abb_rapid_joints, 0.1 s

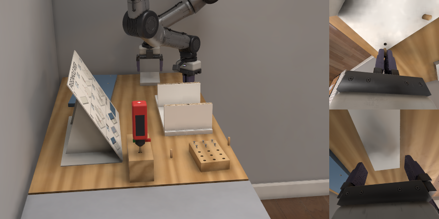R joints 19 28 -69 77 32 -61 100, 345 -178 849, 1 0 -100, -74 -67 -1, 94. L joints 1 -2 -88 70 1 -72 -6, 62 -107 844, 0 0 -100, 100 -6 0, 6. Torso joints 744. Base. Camera -1131 1452 1477, 61 -71 -36, -76 -65 -1
T_ROB_R: MoveAbsJ [19.1,27.9,-68.8,76.9,31.8,-61.3,99.9], vmax, fine, tool0;
T_ROB_R: g_MoveTo 93.6;
T_ROB_L: MoveAbsJ [1.1,-1.7,-87.7,70.1,1.3,-71.8,-6.2], vmax, fine, tool0;
T_ROB_L: g_MoveTo 6.2;
Set_torso [743.9];
Set_base [0.0,0.0,0.0];

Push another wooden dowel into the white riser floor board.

T_ROB_L: MoveAbsJ [1.2,-2.1,-87.7,69.1,1.3,-71.1,-6.3], vmax, fine, tool0;
T_ROB_L: g_MoveTo 0.0;
